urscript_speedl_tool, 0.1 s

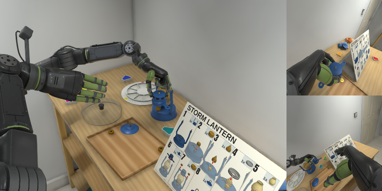R -174 418 746, 26 60 76, 95 -2 -32, 96, tips 15 -12 123, 21 106 124, 4 106 125, -13 107 122, -28 104 102. L 51 635 1034, 2 75 -66, -100 0 -4, 30, tips 15 -15 124, 15 -76 125, 6 -45 63, -10 -42 56, -22 -41 51. Base. Camera 870, -1 53 85, 100 2 0

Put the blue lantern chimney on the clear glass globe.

speedl(in_tool([0.000, 0.000, 0.000, 0.00, 0.00, 0.00]), a=5) # right
rq_move(0) # right
set_thumb([0.000, 0.000, 0.000]) # right
set_index([0.000, 0.000, 0.000]) # right
set_middle([0.000, 0.000, 0.000]) # right
set_ring([0.000, 0.000, 0.000]) # right
set_little([0.000, 0.000, 0.000]) # right
speedl(in_tool([0.016, -0.065, -0.045, 0.00, 0.00, 0.00]), a=5) # left
rq_move(218) # left
set_thumb([0.000, 0.000, 0.000]) # left
set_index([0.000, 0.000, 0.000]) # left
set_middle([0.000, 0.000, 0.000]) # left
set_ring([0.000, 0.000, 0.000]) # left
set_little([0.000, 0.000, 0.000]) # left
set_base([0.000, 0.000, 0.00])
